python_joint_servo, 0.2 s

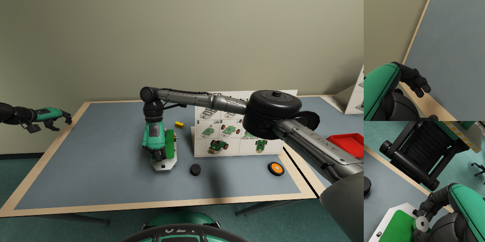R joints 82 4 -91 74 112 -98 -110, 355 65 910, 2 -1 -100, -100 -3 -1, 18, tips 16 31 124, 24 64 125, 6 64 125, -10 43 56, -22 42 51. L joints 83 74 -103 61 124 -32 -63, 540 593 870, 13 26 -96, -90 44 0, 37, tips 15 -21 124, 23 -72 125, 7 -72 125, -10 -40 66, -22 -39 59. Torso joints 286. Base. Head -2 42. Camera 118 -2 1341, 68 -2 -73, -3 -100 0
right.servo_j([1.430, 0.073, -1.585, 1.293, 1.952, -1.717, -1.916])
right.gripper.move(0.018)
right.move_thumb(0.016, 0.031, 0.124)
right.move_index(0.024, 0.064, 0.125)
right.move_middle(0.006, 0.064, 0.125)
right.move_ring(-0.010, 0.043, 0.056)
right.move_little(-0.022, 0.042, 0.051)
left.servo_j([1.455, 1.290, -1.793, 1.056, 2.161, -0.551, -1.108])
left.gripper.move(0.037)
left.move_thumb(0.015, -0.021, 0.124)
left.move_index(0.023, -0.072, 0.125)
left.move_middle(0.007, -0.072, 0.125)
left.move_ring(-0.010, -0.040, 0.066)
left.move_little(-0.022, -0.039, 0.059)
torso.move(0.286)
base.move(0.000, 0.000, 0.000)
head.move(-0.030, 0.742)

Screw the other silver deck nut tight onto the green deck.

right.servo_j([1.421, 0.073, -1.590, 1.287, 1.943, -1.711, -1.924])
right.gripper.move(0.004)
right.move_thumb(0.017, 0.045, 0.120)
right.move_index(0.023, 0.056, 0.123)
right.move_middle(0.006, 0.059, 0.123)
left.servo_j([1.454, 1.288, -1.793, 1.055, 2.161, -0.551, -1.108])
left.move_thumb(0.015, -0.020, 0.124)
left.move_index(0.023, -0.073, 0.126)
left.move_middle(0.006, -0.073, 0.125)
left.move_little(-0.022, -0.039, 0.060)
